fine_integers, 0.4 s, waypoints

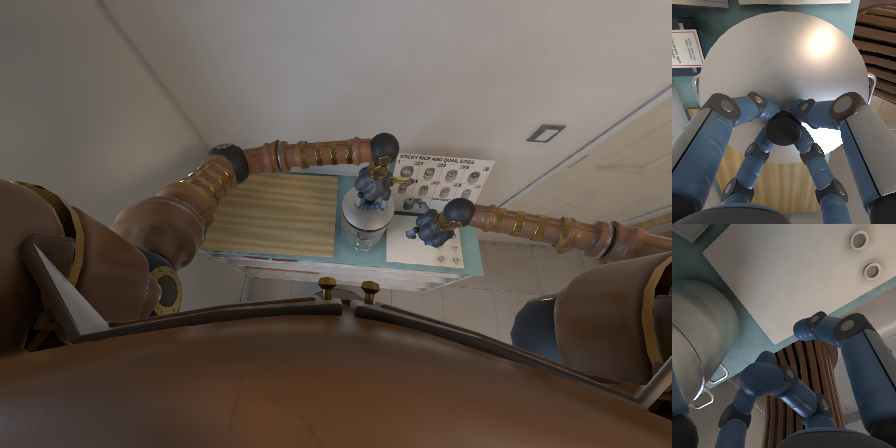R 439 -304 207, 12 3 -99, -98 -18 -13, 96, tips 0 -141 158, 27 0 179, 0 -26 113, -27 0 179. L 522 -83 299, 0 -1 -100, -71 -70 1, 23, tips 0 21 178, 21 0 178, 0 -21 179, -22 0 178. Base. Camera 96 3 1050, 39 4 -92, 10 -100 0
43922,-30399,20743,-23347,19437,-1163,9581,0,-14128,15815,2700,25,17902,2,-2587,11311,-2704,37,17909,52238,-8254,29937,28952,-12047,-9,2256,0,2081,17847,2051,27,17795,-33,-2135,17854,-2233,19,17758,0,0,0

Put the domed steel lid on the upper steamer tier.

43918,-30421,20735,-23351,19440,-1175,13738,0,-9828,17915,6000,25,17902,2,6013,17911,-6004,37,17909,52174,-8302,28640,28953,-12046,-9,812,0,810,17171,644,100,16993,-36,-446,16960,-761,93,16892,5,-12,-2
